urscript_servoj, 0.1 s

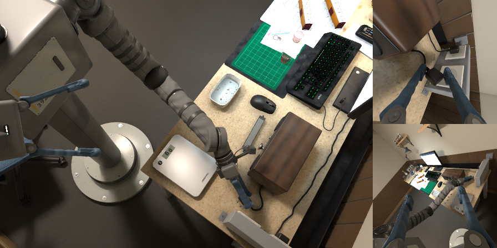R joints 87 43 -26 144 -122 104 44, 351 -63 572, 55 71 -45, 57 -71 -41, 124. L joints 33 6 -26 73 37 -49 -109, 764 51 82, 77 -39 -51, 21 -61 77, 48. Camera 625 -154 1092, -17 32 -93, 87 49 1
servoj([1.5101, 0.7470, -0.4547, 2.5100, -2.1351, 1.8233, 0.7637]) # right
rq_move(0) # right
servoj([0.5796, 0.1094, -0.4521, 1.2760, 0.6402, -0.8539, -1.9086]) # left
rq_move(155) # left

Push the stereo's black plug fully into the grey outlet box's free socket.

servoj([1.5090, 0.7471, -0.4540, 2.5099, -2.1347, 1.8226, 0.7632]) # right
servoj([0.6139, 0.0469, -0.3800, 1.2152, 0.6477, -0.9257, -1.7611]) # left
rq_move(175) # left
